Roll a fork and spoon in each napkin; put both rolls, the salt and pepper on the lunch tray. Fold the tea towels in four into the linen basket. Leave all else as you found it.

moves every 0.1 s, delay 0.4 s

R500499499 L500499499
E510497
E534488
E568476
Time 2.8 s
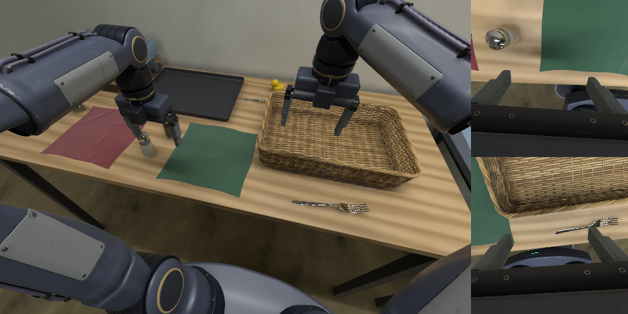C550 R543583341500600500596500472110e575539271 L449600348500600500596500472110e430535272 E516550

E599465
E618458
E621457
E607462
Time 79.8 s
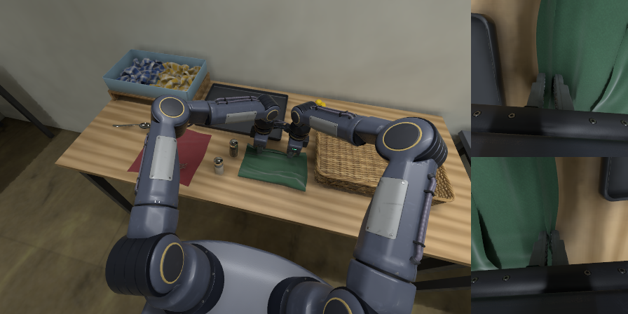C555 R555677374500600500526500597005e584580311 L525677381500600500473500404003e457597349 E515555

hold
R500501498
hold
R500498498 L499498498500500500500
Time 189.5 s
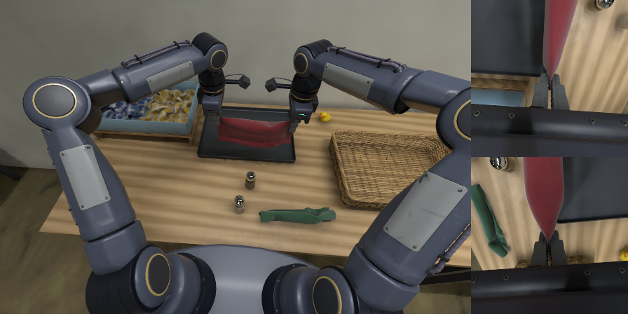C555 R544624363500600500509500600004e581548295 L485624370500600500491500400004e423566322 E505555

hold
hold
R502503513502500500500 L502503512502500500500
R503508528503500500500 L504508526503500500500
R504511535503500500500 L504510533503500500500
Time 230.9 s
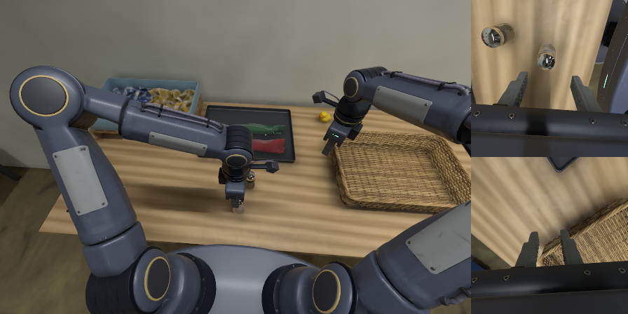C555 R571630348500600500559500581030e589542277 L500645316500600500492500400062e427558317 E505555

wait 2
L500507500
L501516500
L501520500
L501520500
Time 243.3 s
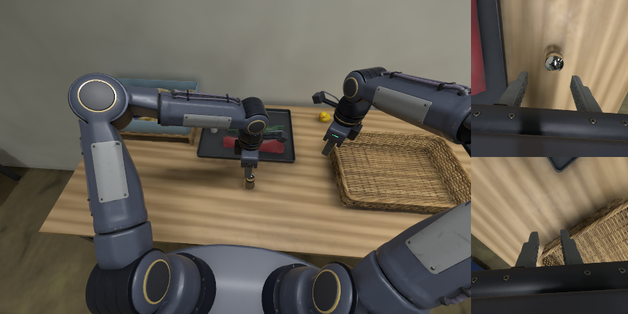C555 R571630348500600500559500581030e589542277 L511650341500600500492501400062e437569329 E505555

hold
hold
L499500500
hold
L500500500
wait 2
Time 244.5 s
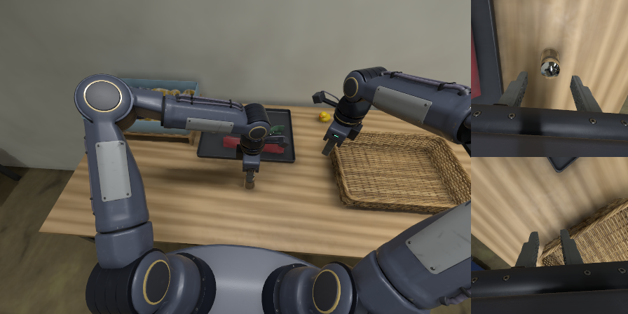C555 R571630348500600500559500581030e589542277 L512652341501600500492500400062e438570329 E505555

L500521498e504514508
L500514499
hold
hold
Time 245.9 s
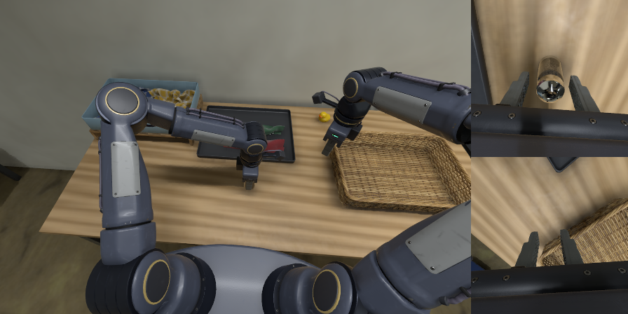C555 R571630348500600500559500581030e589542277 L512667341500600500492500400054e440577333 E505555

hold
L500499499500500500496
hold
L500499499500500500496
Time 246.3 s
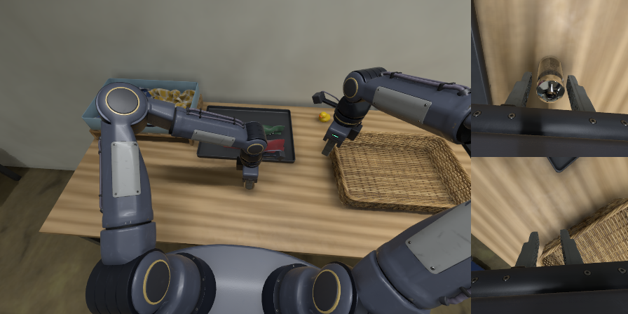C555 R571630348500600500559500581030e589542277 L512667341500600500492500400046e440577333 E505555

hold
L499500499500500500496
hold
hold
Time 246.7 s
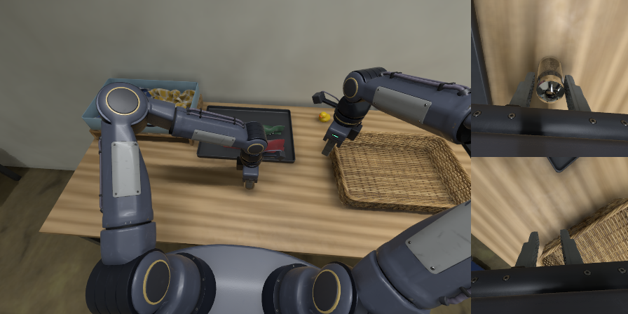C555 R571630348500600500559500581030e589542277 L512667341500600500492500400038e441577334 E505555

hold
L499500499500500500496
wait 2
L496488501
L493476503
L491470504
L490473505
L484481511e484495493
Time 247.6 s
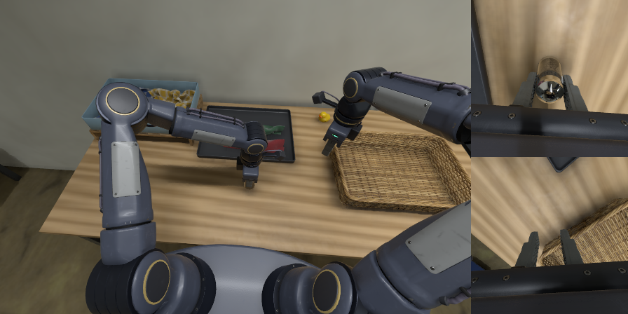C555 R571630348500600500559500581030e589542277 L512667341500600500492500400036e440576333 E505555

L477491517e480501495
L473495520e479502495
L473496520
L472496519
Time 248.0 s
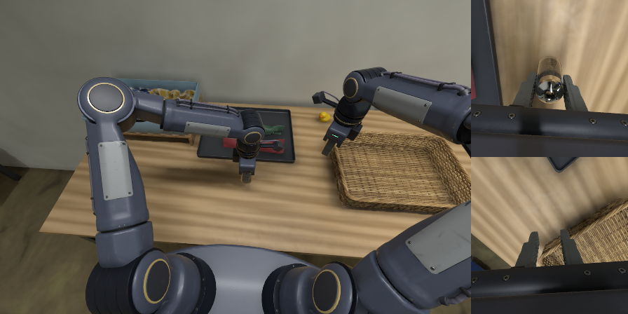C555 R571630348500600500559500581030e589542277 L508655343500600500492500400036e434571329 E505555

L472496519
L472495520
L473496520
L472496521
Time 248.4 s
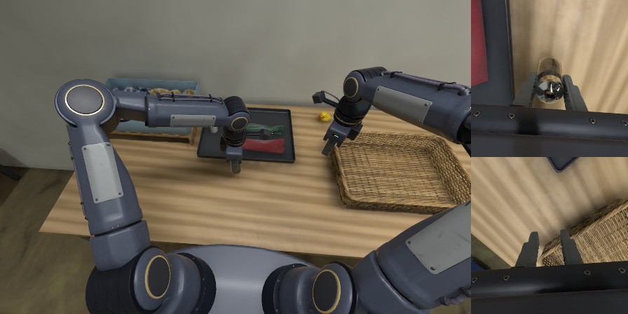C555 R571630348500600500559500581030e589542277 L498654351500600499492500400036e427571327 E505555

L473497521e487506497
L479500526e493511503
L485503533e500514509
L488504535e505515511
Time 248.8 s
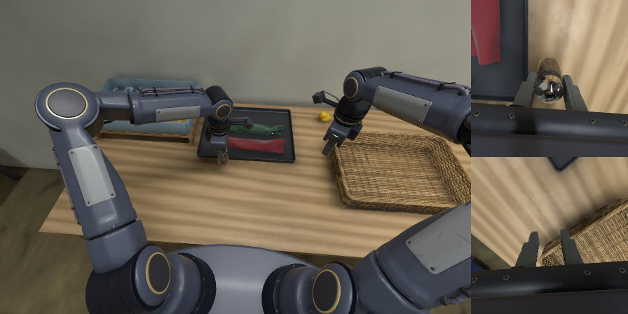C555 R571630348500600500559500581030e589542277 L485652361501600499492499400036e419571324 E505555

L488505535e507516511
L488505535e508517512
L490506533e510516512
L494511520e507514509
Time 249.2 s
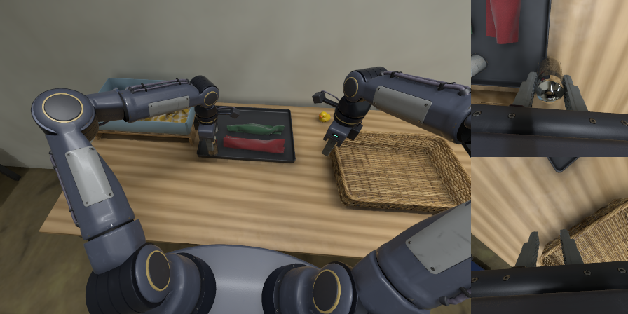C555 R571630348500600500559500581030e589542277 L477653373501600499492499400036e418577326 E505555

L498516509
L500518503
L500518501
L500513500
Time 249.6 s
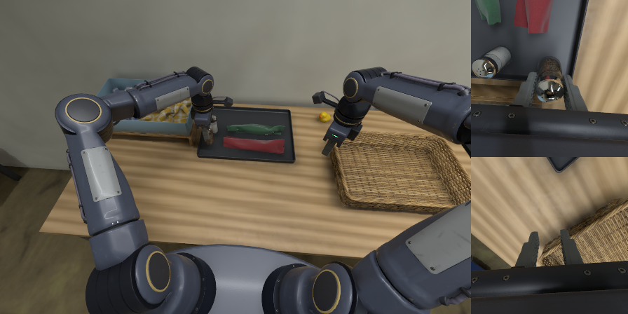C555 R571630348500600500559500581030e589542277 L473655387500600499492499400036e421582330 E505555

L500508499
L500506499
L500505499
hold
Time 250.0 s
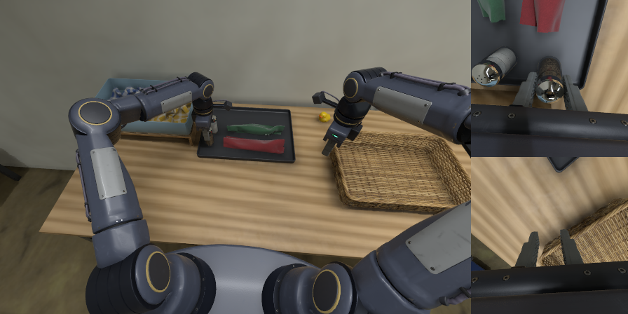C555 R571630347500600500559500581030e589542277 L472663390500600500492500400036e422587332 E505555

L500501499
hold
hold
L500501499500500500519
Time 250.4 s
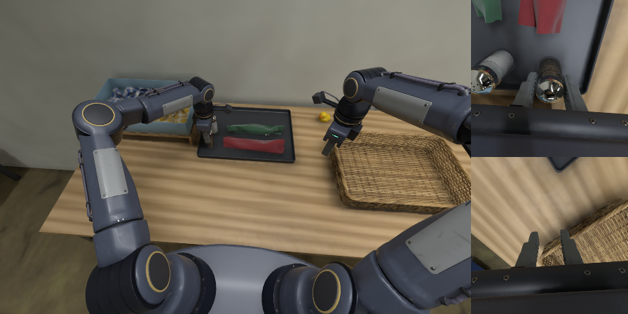C555 R571630347500600500559500581030e589542277 L472666390500600500492500400036e422588333 E505555

hold
hold
hold
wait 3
L499499499
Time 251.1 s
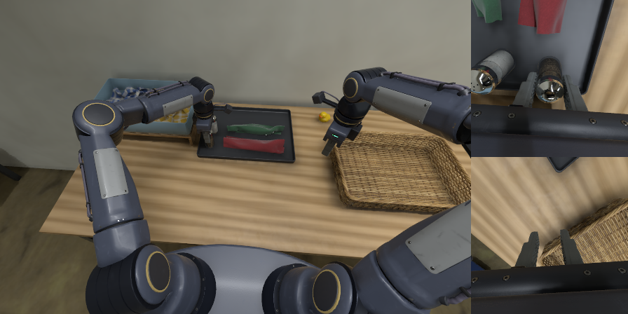C555 R571630348500600500559500581030e589542277 L472667390500600500492500400051e422588333 E505555

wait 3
L500486499
L500473499
L500467499
L500468499e500489495
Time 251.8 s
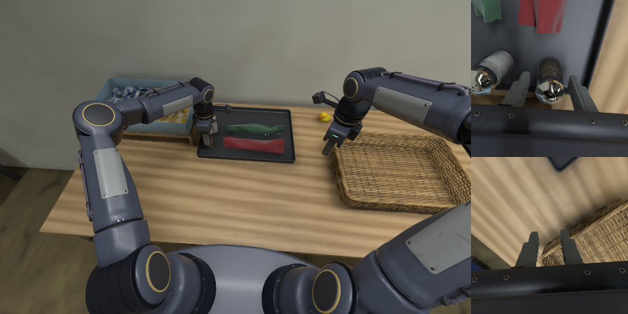C555 R571630347500600500559500581030e589542277 L472667390500600500492500400055e422588333 E505555

L500467499e501490496
L499468497500499500500
L495469490500493500500
L490469483500487500500
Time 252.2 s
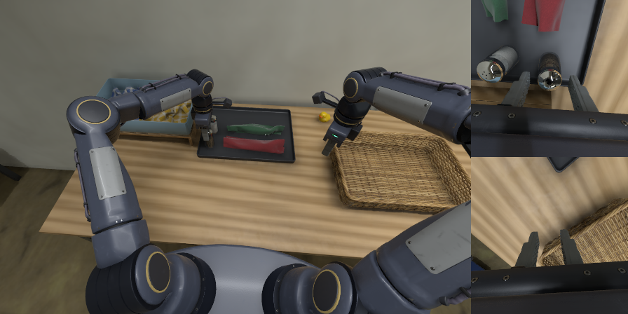C555 R571630347500600500559500581030e589542277 L472658390500600500492500400055e422584331 E505555

L486468479500484500500
L486470478500484500500
L486470478500484500500
L487469478500483500500e489481479
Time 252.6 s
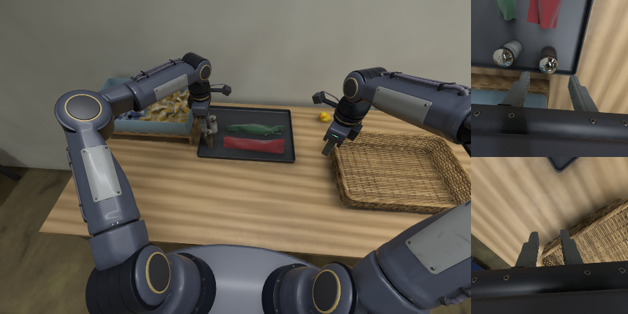C555 R571630347500600499559500581030e589542277 L470643387500600500499500400055e420574326 E505555

L487469479500483500500
L488472481499485500500
L492481487499491500500
hold
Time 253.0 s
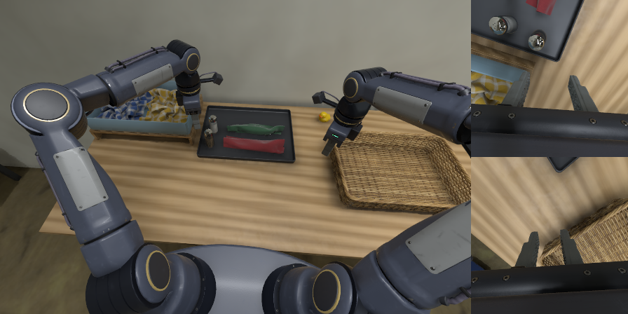C555 R571630348500600499559500581030e589542277 L465630378500600501523501403055e414564316 E505555

L499499499
L500499499500500500500
R500499498501501500500 L500498499501499500503
R501497495501504500500 L502496503501493499500
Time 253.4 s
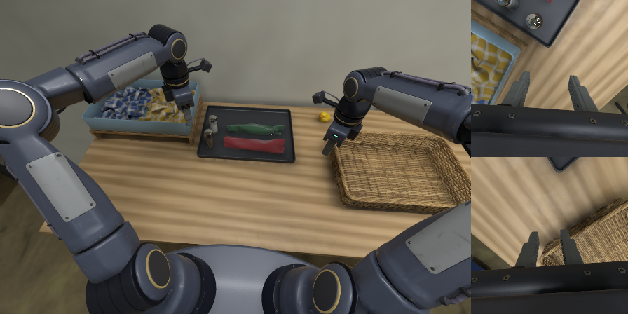C555 R571630348500600500559500581030e589542277 L461620372500600500540500408055e413559310 E505555

R502494493500507500505 L503494506502486499496
R502493492500508500500 L504493508502483498500
R502494491500508500503 L504492508503483498491
R502494491500509500500 L504492508503482498500
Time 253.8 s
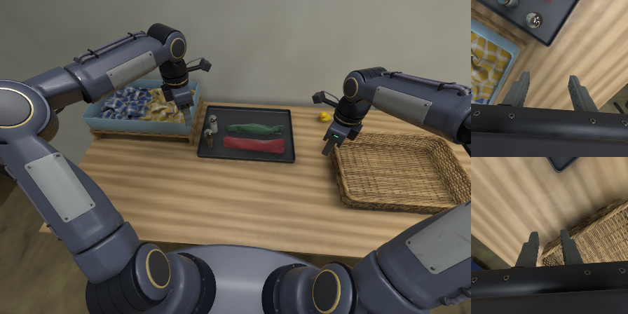C555 R571630347500600500560500580030e589541276 L461620372500600501541500409055e413559310 E505555

R503493492500509500500 L504492508503483498500
R502493492500509500500 L504492508502482498500
R502494491500509500503 L504492508502483498496
R502494491500508500500 L503492508503483499500e505500503
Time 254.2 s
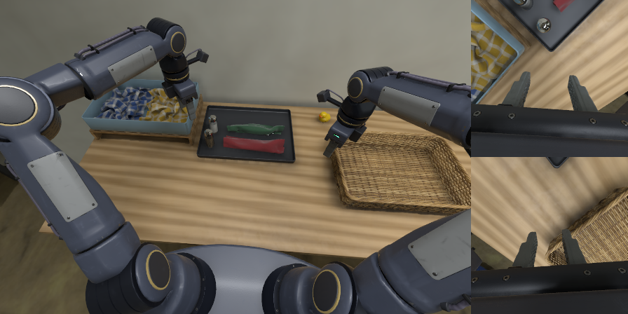C555 R572628345500600500568500573035e588540273 L462617376502600504560502420049e415558310 E505555

R502494492500508500504 L503492508503483499500
R502493492500509500500 L504492508503483498500
R502493491500509500500 L504492508503483498496
R502493491500509500500 L504492508503482498500
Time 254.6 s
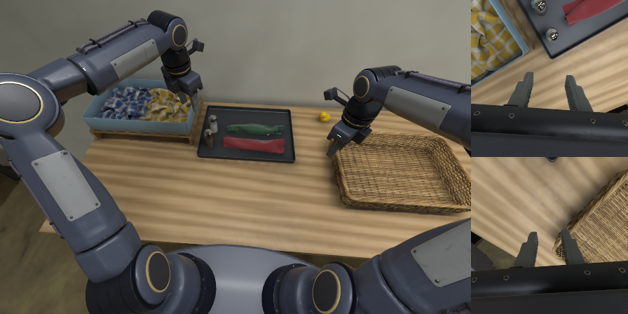C555 R573625341500600500578500562033e587538268 L464614380503600508581502441045e418556311 E505555

R502494491500509500500 L504492508503482498500
R502494491500509500500 L503492509502483498500
R502495492500508500506 L503492508502484498500
R501496495 L502495504502490499500
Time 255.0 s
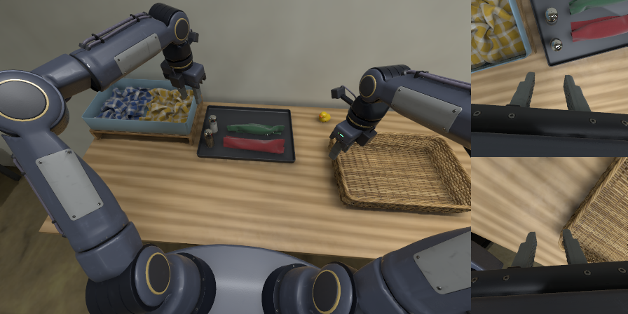C555 R574622338500600500586500552037e586537264 L466611384503599513593502464041e421555311 E505555

L501498500501497500503
R500499499500500500500
R500500499500500500497
hold
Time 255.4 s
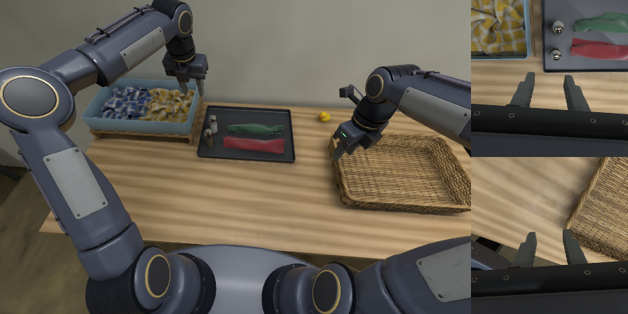C555 R575620335500600500591500541037e585536261 L467607388502599517599500488041e424554312 E505555

L500499499500500500495
R499499499500500500507
hold
L499500499
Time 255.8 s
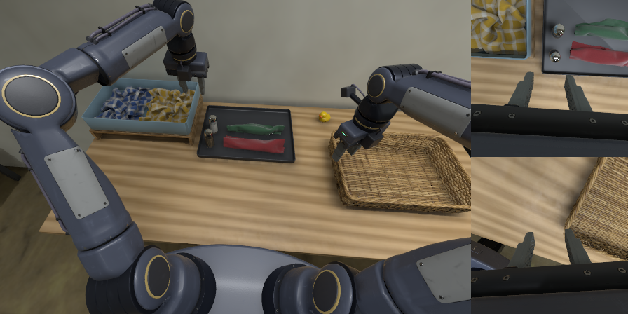C555 R575620335500600500591500540043e585536261 L467607388502598517599500489044e424554312 E505555

hold
hold
hold
hold
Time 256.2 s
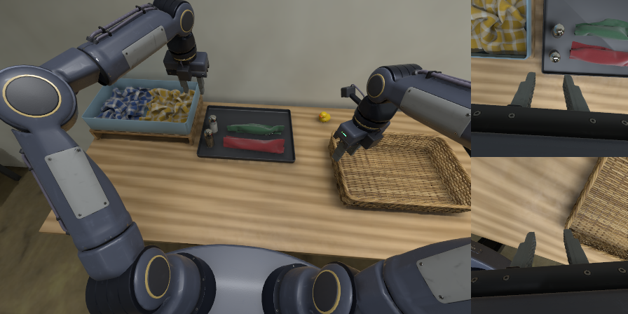C555 R575620335500600500591500540040e585536261 L468607388502598517599500489039e424554312 E505555

hold
L500499498
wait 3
B499502500
B497510500
B494521500
B491533500
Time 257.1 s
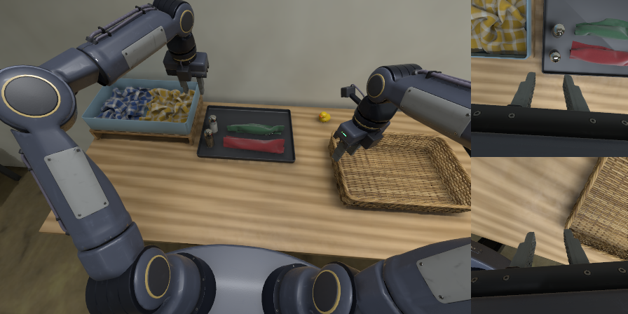C555 R575620335500600500591500540040e585536261 L467607388502598517599500489039e424554312 E505555

B488542501
B486550501
B485556501
B483561500
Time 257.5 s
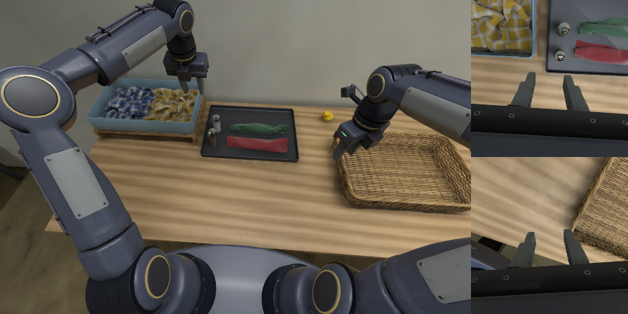C555 R574620335500600500591500540040e586536261 L467607388501599517599501489039e424554312 E505555

L499500499 B482563500
B482565501
B482563501
B483558501
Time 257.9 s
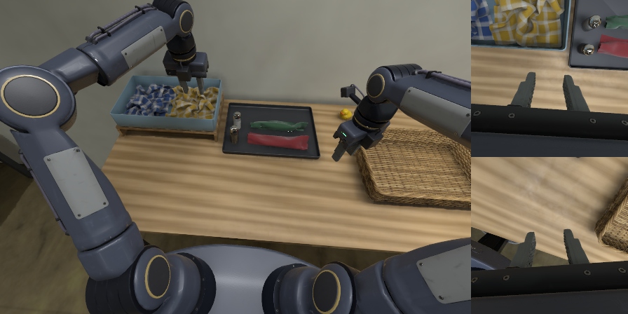C555 R575620335500600500591500540040e585536261 L467607388502599517599500489039e423554312 E505555

R502500499 B485553500
B488544500
B490535501
B493525501
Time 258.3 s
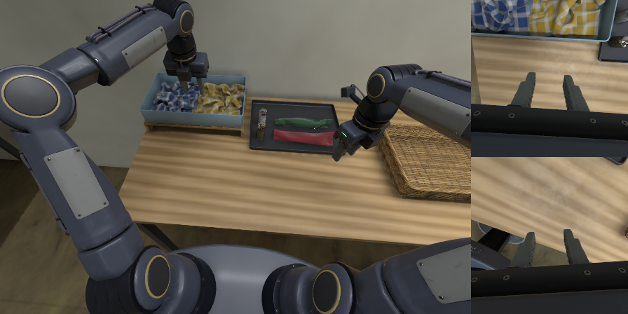C555 R575620335500600500591500540040e585536261 L468608388502599517599500489039e424554312 E505555

B496514500
hold
hold
hold
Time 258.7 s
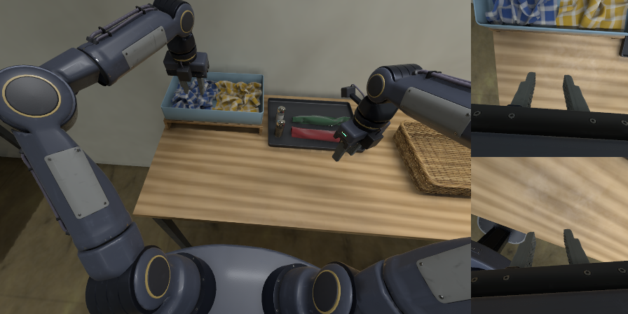C555 R575620335500600500591500540040e586536261 L468608388502598517599500489039e425554312 E505555

hold
hold
hold
hold
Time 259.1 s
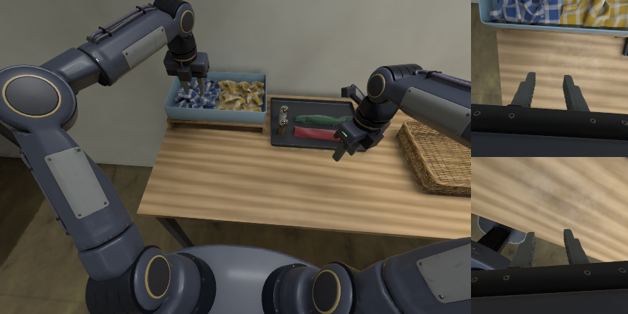C555 R575620335500600500592500540040e585536261 L468608388502599517599500489039e423554312 E505555

E501498
E505486
E510468
E513457
E511464
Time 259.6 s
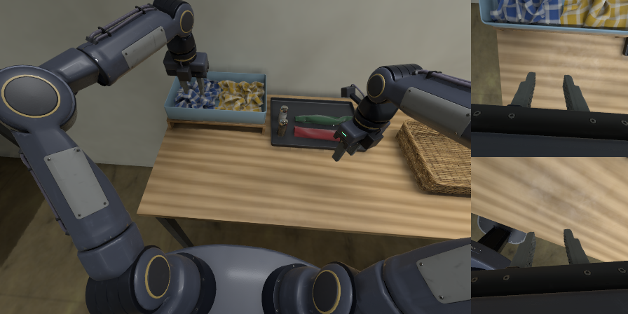C555 R575620335500600500592500540040e585536261 L468607388502598517599500489039e424554312 E505555

hold
hold
hold
hold
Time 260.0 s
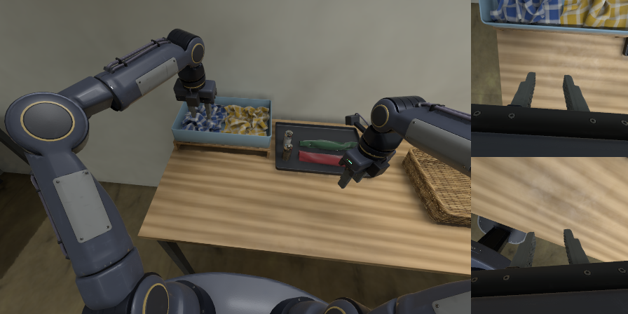C548 R579622330500600500593500537040e586538256 L473610388502598517599500485039e427557313 E507548

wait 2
R493499507500495500503 L501502500500507501500
R486498515500490500500 L503504502499515502503
R483498520500488500500 L504506503498518503500
R484498520500489500497 L504505503499518502500
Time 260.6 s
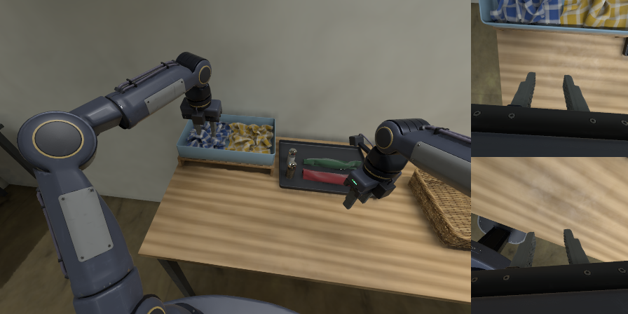C545 R580623328500600500594500535040e586539254 L476611387503598517599500483039e428558314 E508545

R484497519500489500500 L504505502499518502500
R483497518500489500493 L503505502499517503494
R483498519500488500500 L504505502499517503500
R485498519501488500500 L503505503499517502493
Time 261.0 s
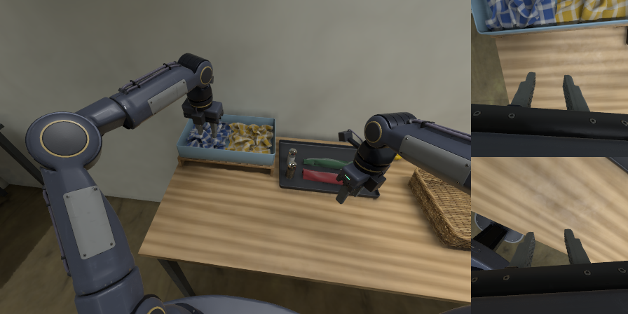C545 R575623335500600500588500548043e588541262 L477613388503599515593503464040e429560317 E508545

R484497519501488500500 L503506502498518502500
R484497519500489500500 L503506502498518503500
R484497520500489500500 L503505502499518503500
R484498520500489500500 L503505502499517502500e504510509
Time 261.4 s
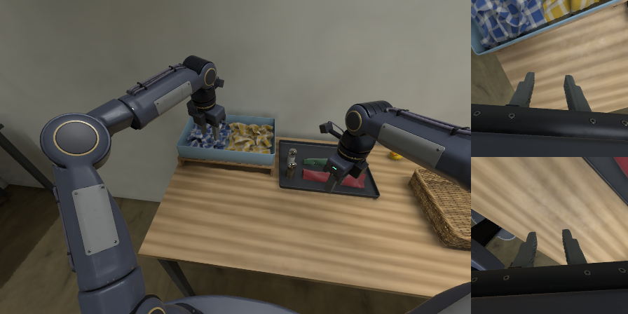C545 R569622342500600499580500560036e587543269 L479615390503599513582505444042e431562319 E508545

R482500519500488500503 L503505502499517502500e503511509
R481502519501487500497 L503506502499516502500
R481503520501488500500 L503505502499516501503
R480503519500488500496 L503505501498516501497
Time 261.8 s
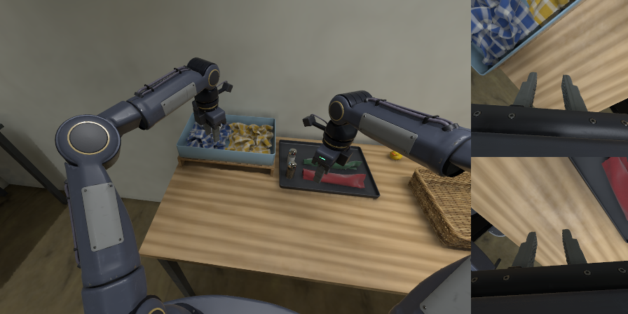C545 R562621352500600500567500574036e586547280 L480618391502600509562506422035e433566323 E508545

R480503520500488500500 L502505502498517501500
R480503520501488500500 L502505502499517501493
R480503520501487500500 L502505501499516501500
R481503519500488500500 L502505501498516501500
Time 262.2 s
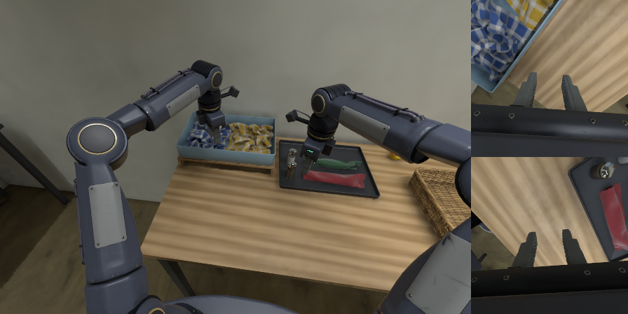C545 R554622360500600500554500584039e583551288 L481620392502600507543506410035e434569325 E508545

R480504519500488500500 L503505502498517501500
R480504520501488500503 L503505502499516501500
R480503520501488500500 L503505501499516501500
R481502518500488500500 L502504501499515501503
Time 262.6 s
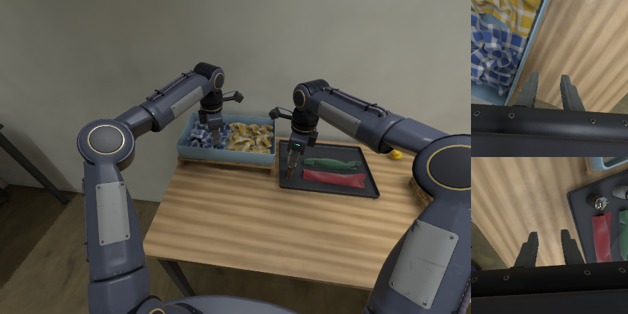C545 R545624370500600500535500594032e577558300 L482623394502600504516503401031e437573328 E508545

R488502511500492500495 L501502500499510501500
hold
R501499499 L501499498500500500495
R501499499500501500506
